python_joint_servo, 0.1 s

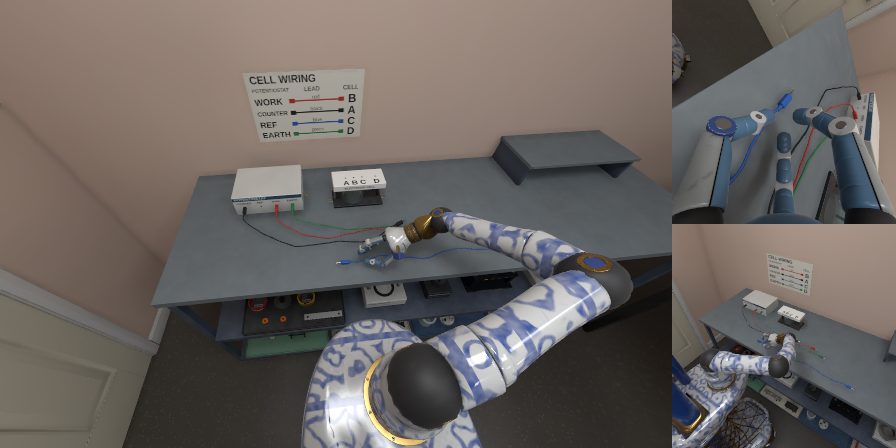R joints 77 76 67 111 -20 51 -39, 443 2 50, 1 81 -58, 86 29 42, 26, tips 0 -21 146, 18 10 147, -18 11 147. Torso joints 588. Base. Camera 17 143 727, 64 -7 -77, -11 -99 0
arm.servo_j([1.341, 1.326, 1.169, 1.929, -0.345, 0.898, -0.673])
arm.gripper.move(0.026)
arm.move_thumb(0.000, -0.021, 0.146)
arm.move_index(0.018, 0.010, 0.147)
arm.move_middle(-0.018, 0.011, 0.147)
torso.move(0.588)
base.move(0.000, 0.000, 0.000)

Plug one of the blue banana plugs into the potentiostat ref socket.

arm.servo_j([1.324, 1.329, 1.162, 1.939, -0.348, 0.871, -0.664])
arm.move_middle(-0.018, 0.011, 0.146)
